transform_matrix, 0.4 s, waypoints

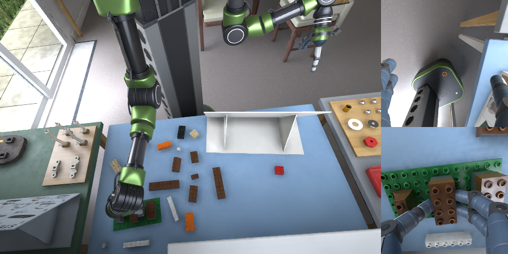R 360 -546 45, 3 3 -100, 48 87 4, 25, tips 0 -21 144, 12 20 146, -12 21 146. L 326 443 176, 0 0 -100, 82 -58 0, 126, tips 0 75 145, 12 -74 147, -12 -74 147. Base. Camera 634 -374 863, -46 24 -86, 60 79 -10
right matrix: -0.874 0.485 0.030 0.360 0.485 0.874 0.029 -0.546 -0.012 0.040 -0.999 0.045; gripper: 0.025; thumb: 0.000 -0.021 0.144; index: 0.012 0.020 0.146; middle: -0.012 0.021 0.146
left matrix: 0.577 0.817 0.002 0.326 0.817 -0.577 -0.004 0.443 -0.002 0.003 -1.000 0.176; gripper: 0.126; thumb: 0.000 0.075 0.145; index: 0.012 -0.074 0.147; middle: -0.012 -0.074 0.147
base: 0.000 0.000 0.000

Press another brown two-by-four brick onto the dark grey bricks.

right matrix: -0.874 0.485 0.027 0.358 0.486 0.873 0.037 -0.544 -0.005 0.046 -0.999 0.041; gripper: 0.010; thumb: 0.000 0.004 0.133; index: 0.012 -0.003 0.137; middle: -0.012 -0.001 0.137
left matrix: 0.577 0.817 0.000 0.327 0.817 -0.577 -0.002 0.442 -0.001 0.001 -1.000 0.177
